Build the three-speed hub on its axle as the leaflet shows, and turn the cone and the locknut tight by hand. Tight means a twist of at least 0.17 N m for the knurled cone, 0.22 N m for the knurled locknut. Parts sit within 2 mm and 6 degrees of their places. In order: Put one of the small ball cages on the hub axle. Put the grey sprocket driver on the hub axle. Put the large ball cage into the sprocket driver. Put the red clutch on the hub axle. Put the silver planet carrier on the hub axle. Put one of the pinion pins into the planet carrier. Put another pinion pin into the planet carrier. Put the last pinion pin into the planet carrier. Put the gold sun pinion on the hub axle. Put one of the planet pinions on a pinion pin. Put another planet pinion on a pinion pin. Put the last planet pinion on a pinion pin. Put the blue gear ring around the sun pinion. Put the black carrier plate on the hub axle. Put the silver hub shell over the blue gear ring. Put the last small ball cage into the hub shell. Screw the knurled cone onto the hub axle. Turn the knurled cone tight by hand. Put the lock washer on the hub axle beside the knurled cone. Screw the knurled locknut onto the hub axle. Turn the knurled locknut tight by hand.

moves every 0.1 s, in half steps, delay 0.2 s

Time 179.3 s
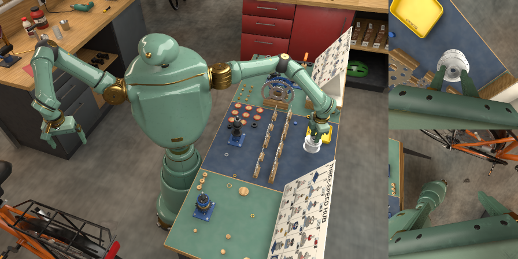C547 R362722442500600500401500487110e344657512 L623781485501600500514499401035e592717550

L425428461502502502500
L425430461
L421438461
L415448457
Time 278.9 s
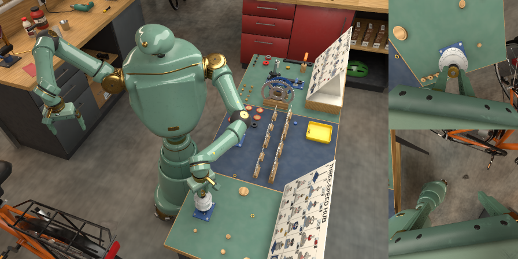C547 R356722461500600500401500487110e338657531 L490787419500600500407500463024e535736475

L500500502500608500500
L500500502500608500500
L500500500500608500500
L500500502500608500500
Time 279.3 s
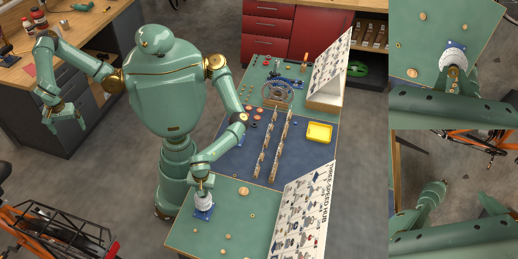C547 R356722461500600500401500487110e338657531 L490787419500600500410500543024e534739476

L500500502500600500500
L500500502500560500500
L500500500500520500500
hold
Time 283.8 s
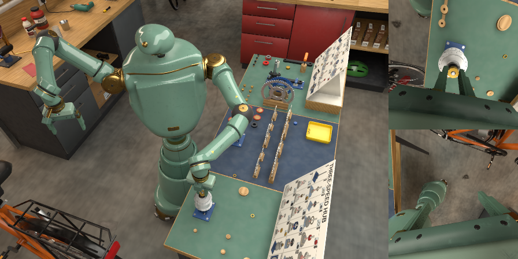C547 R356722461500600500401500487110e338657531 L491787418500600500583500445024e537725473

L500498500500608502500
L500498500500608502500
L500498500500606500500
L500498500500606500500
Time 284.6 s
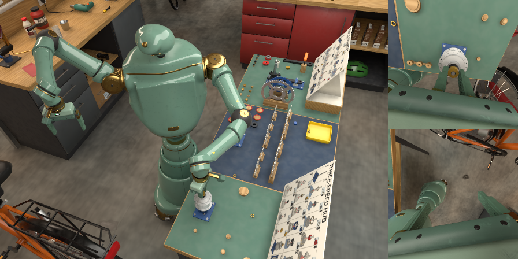C547 R356722461500600500401500487110e338657531 L490787418500600500438500422024e536733475

L500498500500608500500
L500498502500606500500
L500498502500606500500e498508502
L500498502500608500500
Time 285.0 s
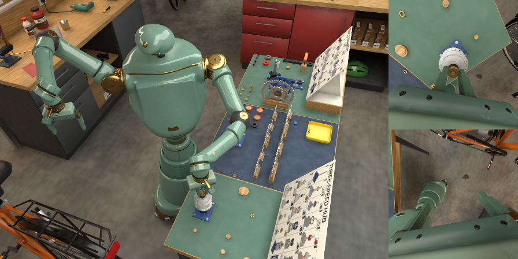C547 R356722461500600500401500487110e338657531 L490787419500600500400500493024e535737475

L500498502500608500500
L500498502500608500500
L500498502500606500500
L500498502500600500500
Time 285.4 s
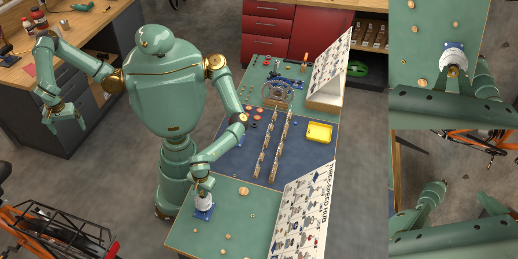C547 R356722461500600500401500487110e338657531 L490787419500600500428500569024e534739476

L500498502500562500500
hold
hold
hold
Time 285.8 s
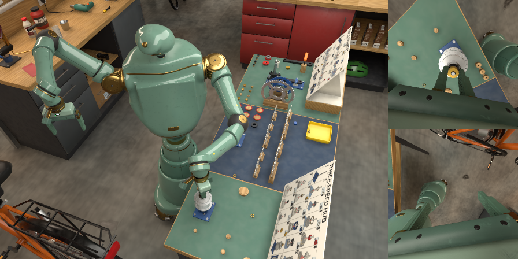C547 R356722461500600500401500487110e338657531 L490787419501600500468500595024e533741476

hold
L500498500500454500514
L500498500500408500510
L502500502500394500500
L500500502500394500500
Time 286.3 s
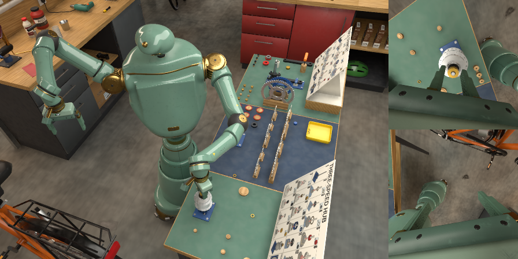C547 R356722461500600500401500487110e338657531 L490787419501600500437500578036e533739476

L500498500500392500500
L500498500500392500500
L500500502500392500500
L500498502500394500500
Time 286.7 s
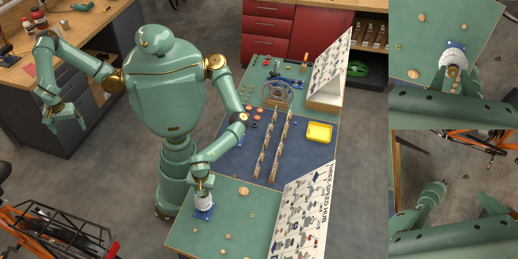C547 R356722461500600500401500487110e338657531 L490787419500600500400500506034e535736475

L502498500500394500500
L502498500500392500500
L500498500500392500500
L500500502500394500500
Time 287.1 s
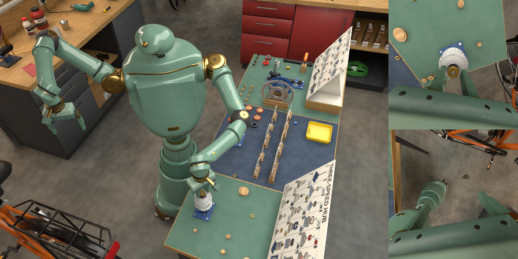C547 R356722461500600500401500487110e338657531 L490787418500600500428500430034e536733475

L500500502500394500500
L500498502500394500500
L500498500500394500500
L500498500500392500500
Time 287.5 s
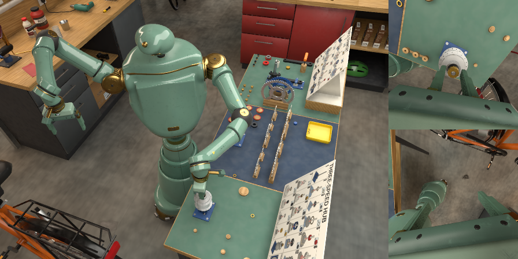C547 R356722461500600500401500487110e338657531 L490787418500600500503500400034e537730474

L500498502500392500500
L500500502500394500500
L500500500500394500500
L500498500500392502500
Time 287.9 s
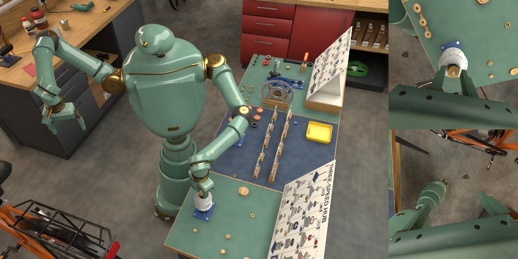C547 R356722461500600500401500487110e338657531 L490787418500600500576500434034e537726474

L500498502500394502500e504474498
L502498502500394500500
L502498500500394500500
L500498500500394500500
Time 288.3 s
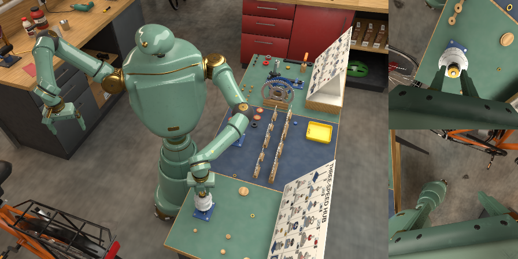C547 R356722461500600500401500487110e338657531 L491787419500600499599500511034e537721473

L500498500500392500500
L500500502500408500466
L500500502500486500500
L498500502500566502500
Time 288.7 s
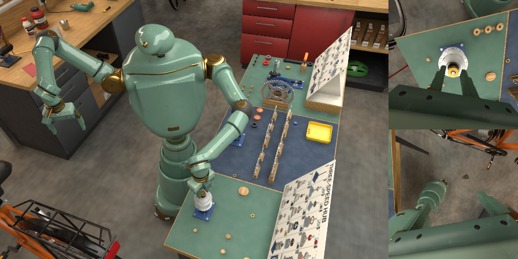C547 R356722461500600500401500487110e338657531 L491787418501600500562500578024e537717472

L500500502500602502500
L500500502500608500500
L500500502500608500500
L500500502500608500500
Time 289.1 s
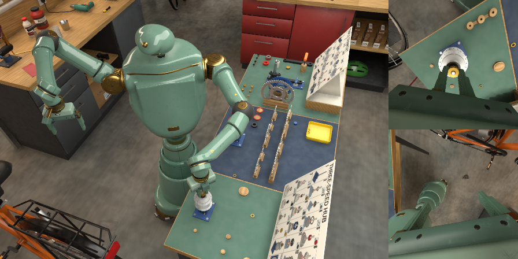C547 R356722461500600500401500487110e338657531 L491787418500600500597500525024e537721473

L500500502500608500500
L500500502500608500500
L500500502500608500500
L500500502500606500500
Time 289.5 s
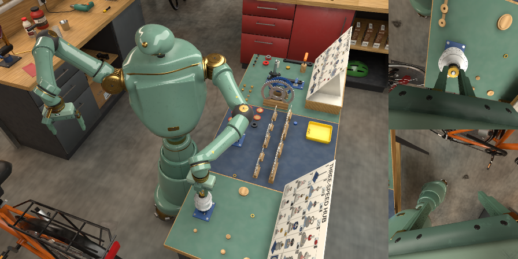C547 R356722461500600500401500487110e338657531 L490787418500600500583500445024e537726474

L500500502500606500500
L500500502500606500500
L500500502500608500500
L500500502500608500500
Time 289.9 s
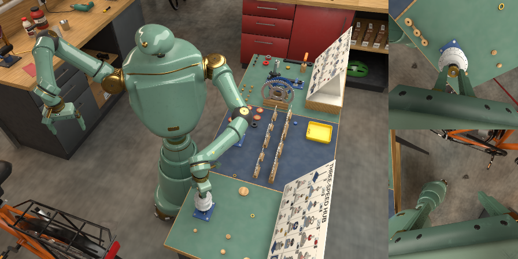C547 R356722461500600500401500487110e338657531 L490787418500600500516500401024e537730474

L500498500500608500500
L500498500500608500500
L500498500500608500500
L500498500500606500500e498508502
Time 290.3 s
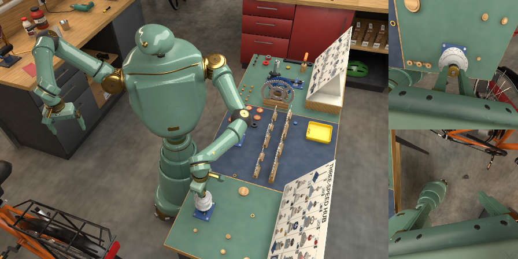C547 R356722461500600500401500487110e338657531 L490787419500600500438500422024e536733475

L500500500500606500500
L500500500500608500500
L500500500500608500500
L500500500500608500500
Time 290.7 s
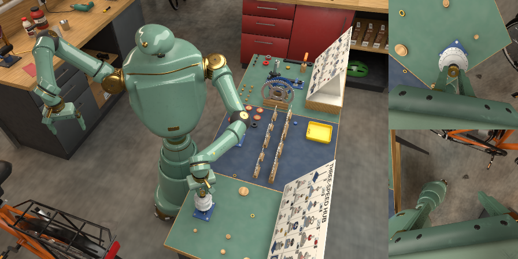C547 R356722461500600500401500487110e338657531 L490787419500600501400500493024e535736475

L500500500500608500500
L498500500500606500500
L498498500500606500500
L500498500500602502500
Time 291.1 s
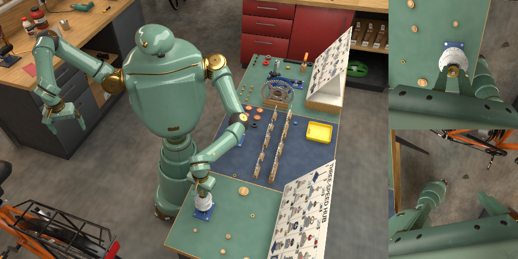C547 R356722461500600500401500487110e338657531 L490787419501600500427500568024e534739476

L500500502500564502500
hold
L502500500500504500500
hold
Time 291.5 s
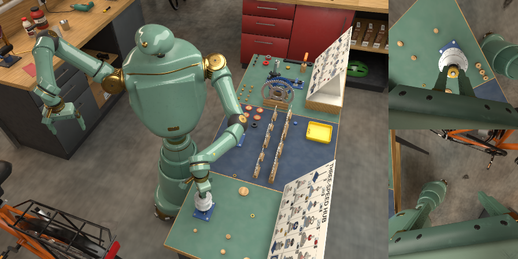C547 R356722461500600500401500487110e338657531 L490787419500600500467500594024e533741476

hold
L500500500500500500514
L500500500500500500510
hold
L500498502
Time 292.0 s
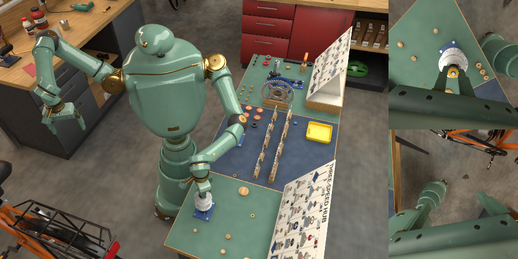C547 R356722461500600500401500487110e338657531 L490787419500600500467500595038e533741476

L500498502500494500500
L502498500500456500500
L502500500500414500500
L500500502500398500500
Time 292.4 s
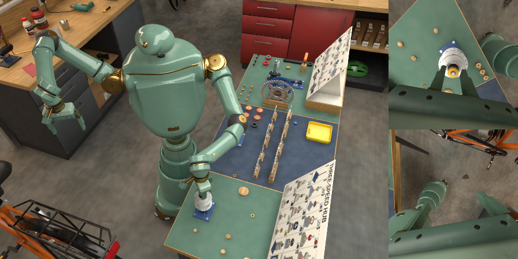C547 R356722461500600500401500487110e338657531 L490787419500600500461500592034e533741476

L500498502500394500500
L500498502500394500500
L500498500500394500500
L500500500500394500500
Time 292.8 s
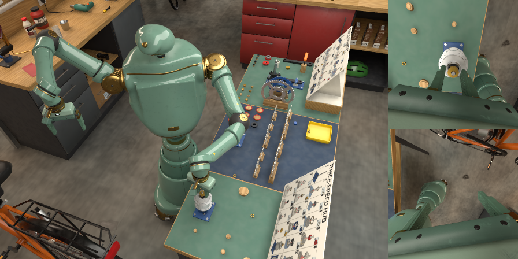C547 R356722461500600500401500487110e338657531 L490787419500600500407500538034e535738476

L500498500500394500500
L500498502500396500500
L502500502500394500500
L500498500500394500500
